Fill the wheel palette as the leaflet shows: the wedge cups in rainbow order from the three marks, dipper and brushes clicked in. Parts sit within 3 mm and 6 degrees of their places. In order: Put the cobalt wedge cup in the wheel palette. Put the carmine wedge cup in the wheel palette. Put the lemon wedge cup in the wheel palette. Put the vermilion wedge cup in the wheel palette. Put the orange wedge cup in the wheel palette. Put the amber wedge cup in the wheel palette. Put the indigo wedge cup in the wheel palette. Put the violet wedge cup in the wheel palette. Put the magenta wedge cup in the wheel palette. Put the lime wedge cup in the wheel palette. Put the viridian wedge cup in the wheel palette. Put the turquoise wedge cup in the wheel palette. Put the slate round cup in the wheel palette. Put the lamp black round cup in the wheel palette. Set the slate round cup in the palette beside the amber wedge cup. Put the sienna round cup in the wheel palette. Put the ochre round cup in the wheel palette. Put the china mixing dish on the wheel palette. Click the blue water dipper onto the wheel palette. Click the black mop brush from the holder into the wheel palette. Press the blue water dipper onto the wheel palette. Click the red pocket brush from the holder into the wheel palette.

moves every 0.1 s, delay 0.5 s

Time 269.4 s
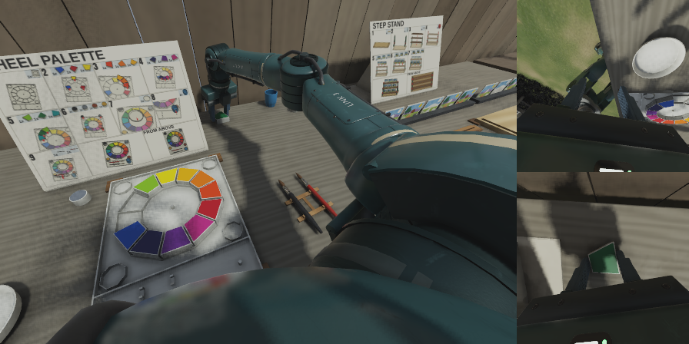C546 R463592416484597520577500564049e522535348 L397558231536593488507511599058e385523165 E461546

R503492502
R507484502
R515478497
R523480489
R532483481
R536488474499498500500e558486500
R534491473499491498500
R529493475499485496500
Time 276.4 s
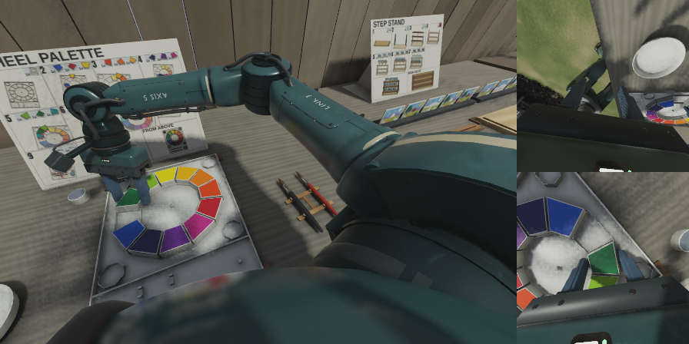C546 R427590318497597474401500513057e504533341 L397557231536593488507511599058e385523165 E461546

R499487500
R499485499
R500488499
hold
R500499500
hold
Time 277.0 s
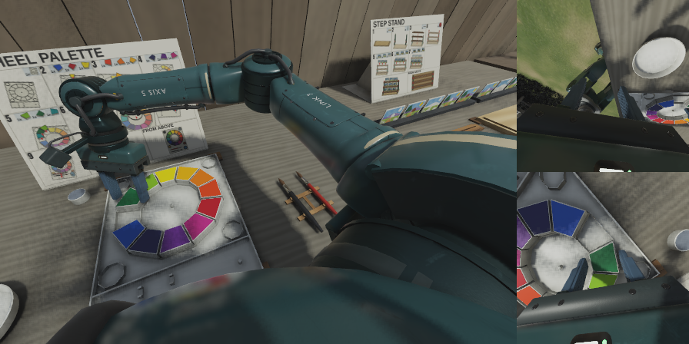C546 R427587318497597474401500513057e504532341 L397557231536593488507511599058e385523165 E461546

hold
R508498502500500500509
R517497505500501499500e516494508
R524496507500505498500
R528496508501511497500
R532496509502515496500
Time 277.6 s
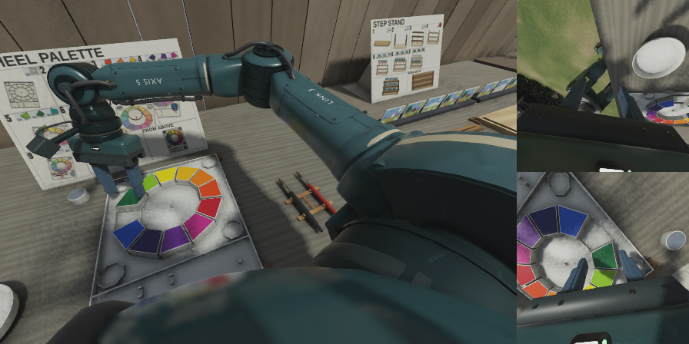C546 R427582318497597474401500513057e504530340 L397557231536593488507511599058e385523165 E461546

R536495510502517495500
R537495510501518495500
R537495510501519495500
R539496510501519495500
R538497509501518495500
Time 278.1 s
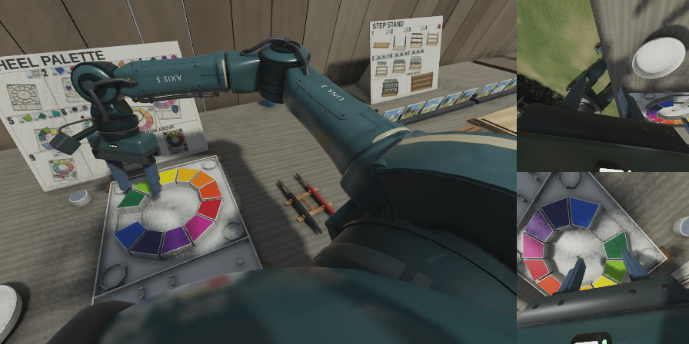C546 R436582320497597475402502520066e512529344 L397558231536593488507511599058e385523165 E461546

R538497510501518496500e538493501
R537496511502519496500
R538496511502519496500
R539496511501518496500
R538496510501518496500
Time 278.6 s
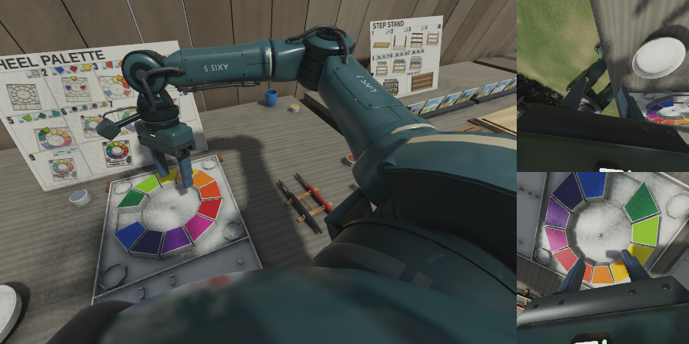C546 R455580326497598479415508551066e531525349 L397558231536593488507511599058e385523165 E461546

R537497510502519496500
R537497510502519496500
R538497510502519496500
R538498509501519496500
R537499509501518497500
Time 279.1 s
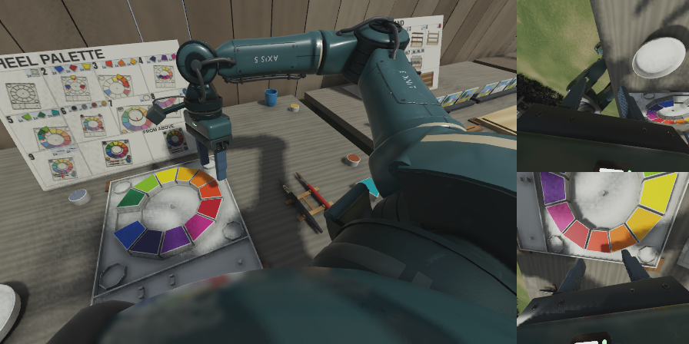C546 R476577331497598483438512577066e552523349 L397557231536593488507511599058e385523165 E461546

R536500508502518497500
R537500508502519497500
R537500508502519497500
R537500509502519497500
R538500509502519498500
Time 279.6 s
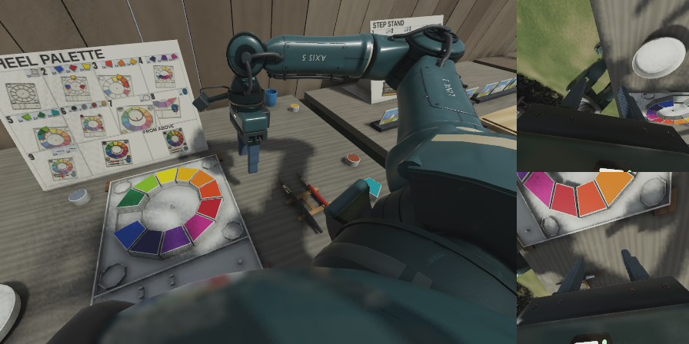C546 R496576336498599487469512594066e572525343 L397557231536593488507511599058e385523165 E461546

R540500509502519498500
R541500507502519498500
R539501506502519498500
R537501505502518498500e521518474
R538502504502519498500
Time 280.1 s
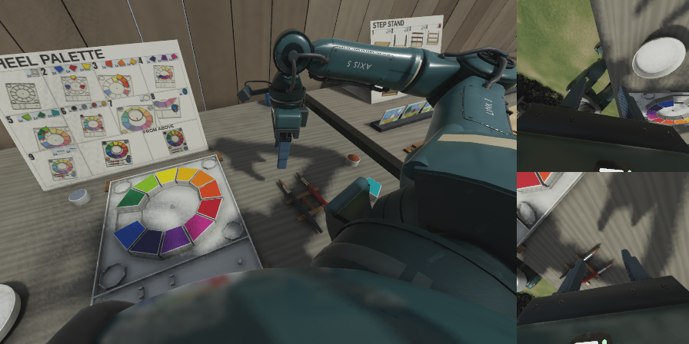C546 R515576341499600491503509600066e589531334 L397557231536593488507511599058e385523165 E461546

R538503502502519498500
R538505500502519498500
R538507497502519499500
R537507493502518499500e516506461
R534507485501517499500e516498456
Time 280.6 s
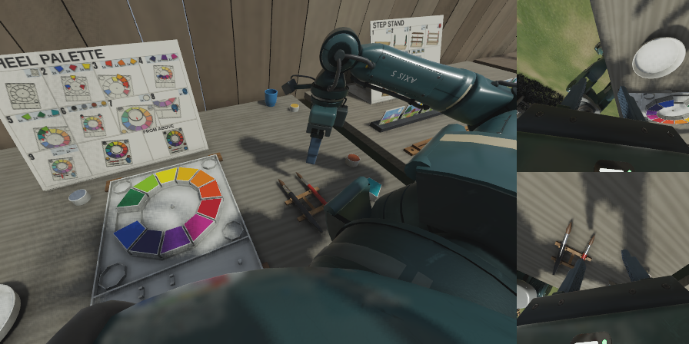C546 R536575345499600495537505593066e604539319 L397557231536593488507511599058e385523165 E461546

R529507479501515499500e515492454
R525508476501510499500e512490453
R522508475e509487454 Le500502500
R516507480e506484461
R512507484e503486471 Le500503500
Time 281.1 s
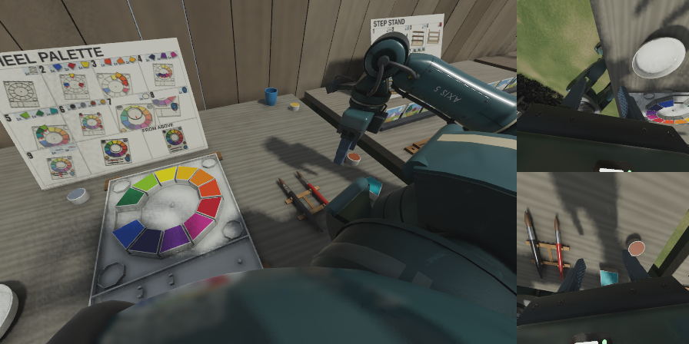C546 R556578344499600499567501574066e613546301 L397557231536593488507511599058e385523165 E461546

R506503492
hold
hold
hold
R500503500
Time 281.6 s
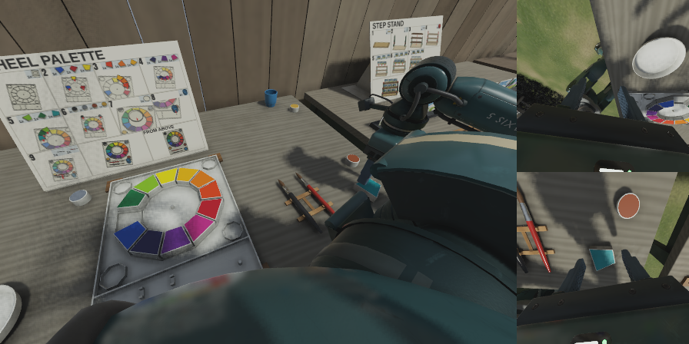C546 R569584332500600500577500564066e619543278 L397559231536593488507511599058e385524165 E461546

R500507500
R500510500
R500512500
R500513500
R500512500
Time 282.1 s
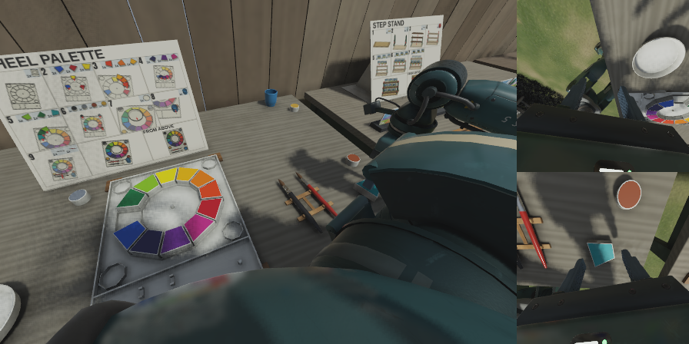C546 R570584330500600500577500564066e619539274 L397557231536593488507511599058e385523165 E461546

R500509500
R500507500
hold
hold
hold
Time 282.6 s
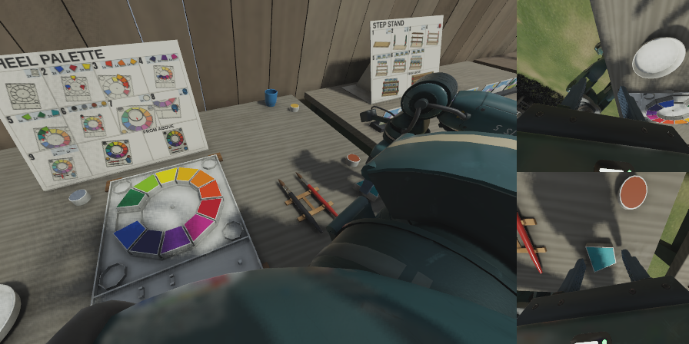C546 R570589330500600500577500564066e619539273 L397557231536593488507511599058e385523165 E461546

R499500500500500500495
hold
R500500500500500500495
hold
R500500500500500500495
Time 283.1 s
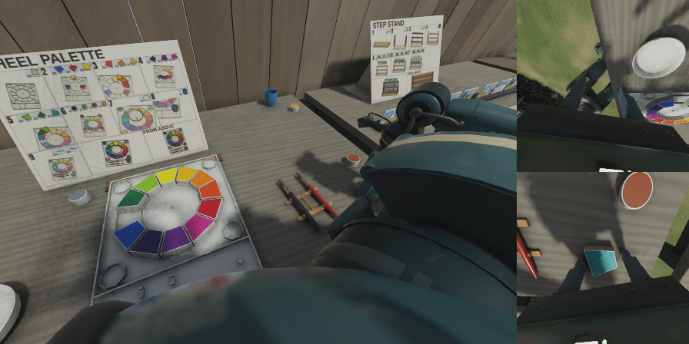C546 R570592330500600500577500564066e619538273 L397557231536593488507511599058e385523165 E461546

hold
R500500500500500500495
hold
R500500500500500500495
hold
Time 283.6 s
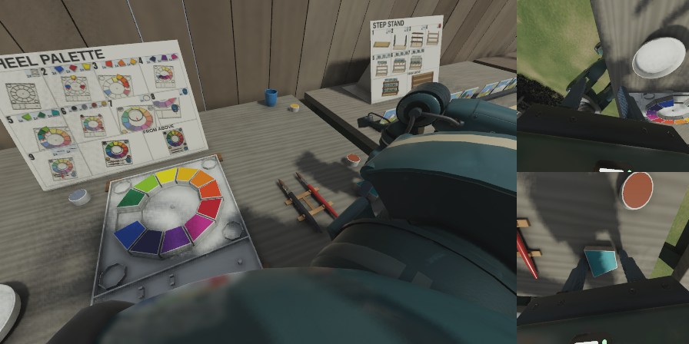C546 R570592330500600500577500564053e619538273 L397557231536593488507511599058e385523165 E461546

hold
hold
R500500500500500500495
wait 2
R500492500
R499483501
R495474504e500502510
R488472508 Le500500500
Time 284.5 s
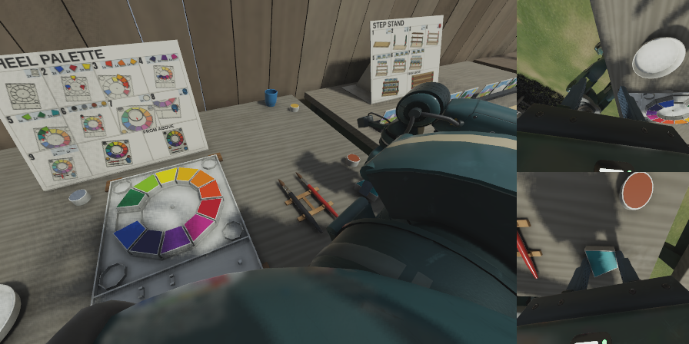C546 R570592330500600500577500564046e619538273 L397557231536593488507511599058e385523165 E461546

R476477517500501500500e497497540
R466487524500502500500 Le500503501
R460491529500503500500e486490560
R458494528500503500500 Le500504501
R455494523501503501500e478493554
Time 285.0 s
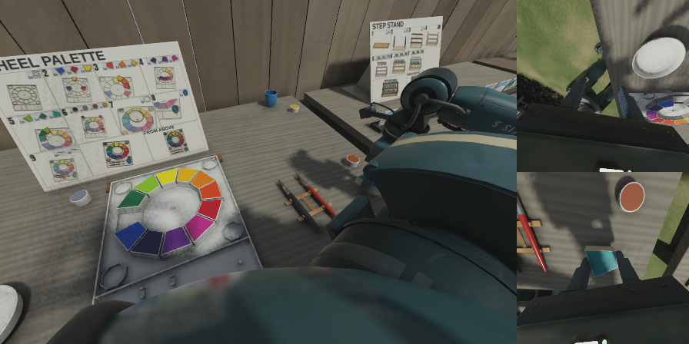C546 R569585331500600500577500564046e619540275 L397559231536593488507511599058e385524165 E461546

R453497515500503501500
R451496505500503500500
R451499495500503500500e470501542
R451499490501503500500
R452499489
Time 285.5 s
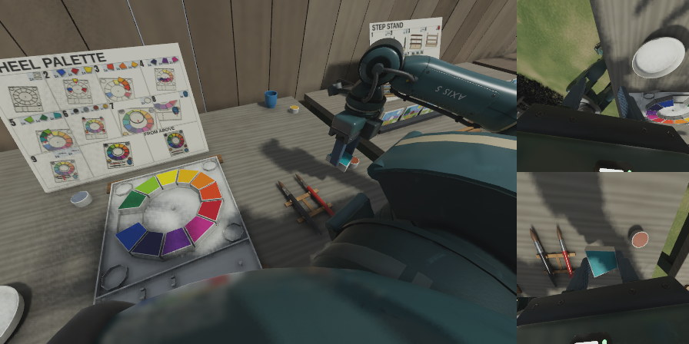C546 R550578344501600500580500560046e613538302 L397558231536593488507511599058e385523165 E461546

R451499489500503501500
R452500490499503501500e457502533
R451499490500503500500
R451499488500503500500
R451498487500503501500
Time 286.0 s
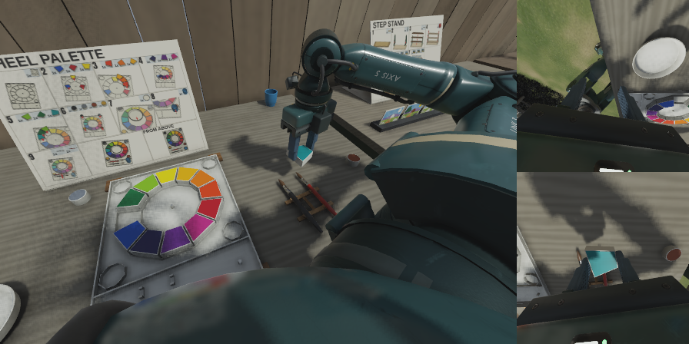C546 R524576344501600501583499556046e598536326 L398557231536593488507511599058e385523165 E461546

R452499485500503501500
R452499483500503501500
R453498481500503501500
R454498479500503500500
R455499479500503500500e449494502
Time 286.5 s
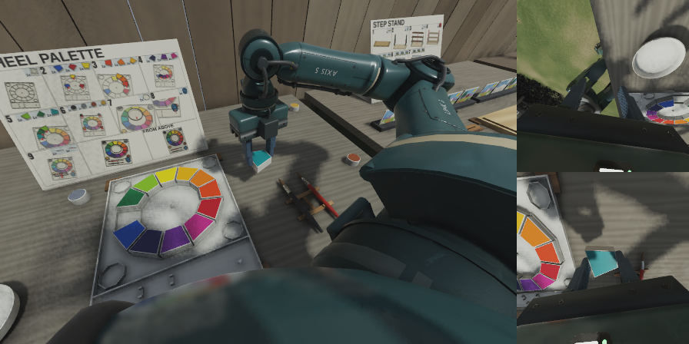C546 R496575337501600500586500551046e568536346 L397557231536593488507511599058e385523165 E461546

R456500479500503501500
R457500479500503501500
R457500479
R456500479500502500500
R455499478500503500500
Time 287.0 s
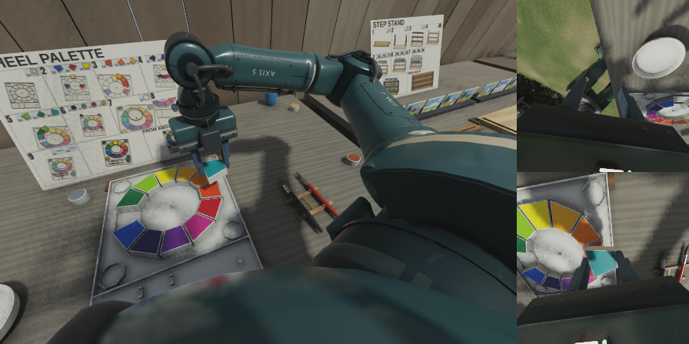C546 R473575328501600500589499546046e545535350 L397557231536593488507511599058e385523165 E461546

R455498478500503501500
R455501480500502501500
R457506482500502501500
R469515488
R484523494
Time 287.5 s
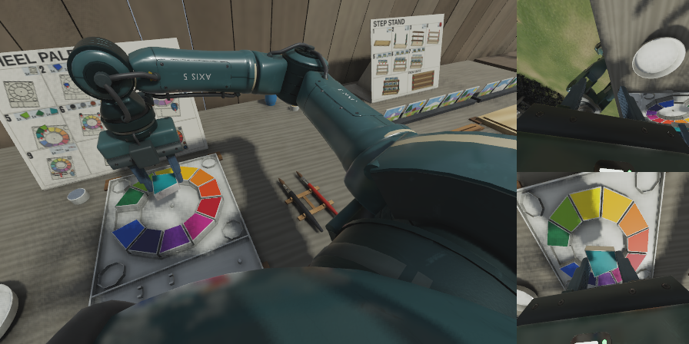C546 R450574317501600500591499542046e519532347 L397556231536593488507511599058e385523165 E461546

R495524498
R499519500
R500510500
hold
hold
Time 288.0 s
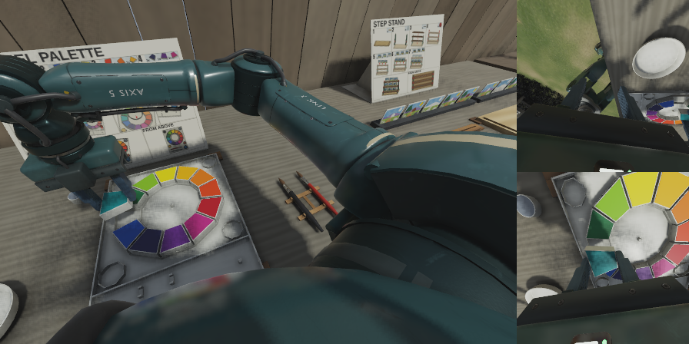C546 R430578308500600500592500539046e499532338 L398556231536593488507511599058e385523165 E461546

R501501500
R500502500
R500504499
R500505499
R500506499
R500505500
